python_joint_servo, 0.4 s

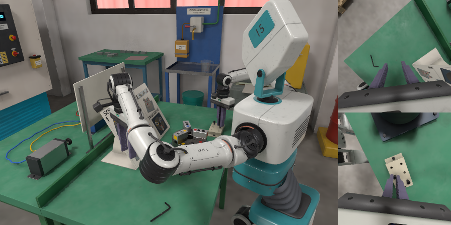R joints 110 52 -102 122 102 -87 -13, 375 -203 49, 0 0 -100, 99 -16 0, 11. L joints 136 74 -107 97 106 -115 -75, 380 440 198, 0 0 -100, 99 -16 0, 50. Torso joints 279. Base. Camera -234 885 697, 61 -67 -42, -74 -67 -2
right.servo_j([1.914, 0.911, -1.775, 2.125, 1.786, -1.521, -0.221])
right.gripper.move(0.011)
left.servo_j([2.375, 1.291, -1.875, 1.686, 1.851, -2.011, -1.307])
left.gripper.move(0.050)
torso.move(0.279)
base.move(0.000, 0.000, 0.000)

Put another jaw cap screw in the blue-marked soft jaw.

right.servo_j([1.984, 0.855, -1.668, 2.045, 1.911, -1.638, -0.431])
right.gripper.move(0.000)
left.servo_j([2.375, 1.291, -1.875, 1.685, 1.851, -2.011, -1.308])
